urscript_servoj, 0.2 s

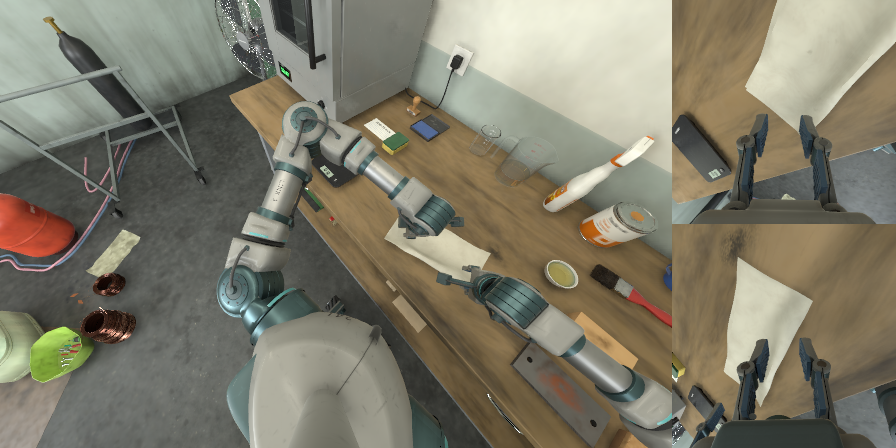R joints 99 48 -86 135 -108 85 -32, 428 -126 981, 43 12 -89, -76 -48 -44, 37. L joints 118 26 -105 118 -93 86 37, 453 80 986, 33 16 -93, -74 -57 -36, 39. Torso joints 306. Base. Camera 81 41 1590, 34 31 -89, 66 -75 0
servoj([1.7342, 0.8353, -1.5045, 2.3611, -1.8823, 1.4765, -0.5584]) # right
rq_move(156) # right
servoj([2.0538, 0.4486, -1.8290, 2.0578, -1.6229, 1.5035, 0.6525]) # left
rq_move(153) # left
set_torso([0.306])
set_base([0.000, 0.000, 0.0000])

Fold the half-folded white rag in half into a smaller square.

servoj([1.7693, 0.7580, -1.4935, 2.2811, -1.7769, 1.4868, -0.7983]) # right
rq_move(148) # right
servoj([2.0324, 0.4138, -1.8081, 1.9244, -1.5564, 1.5188, 0.7000]) # left
set_base([0.000, 0.000, -0.0001])
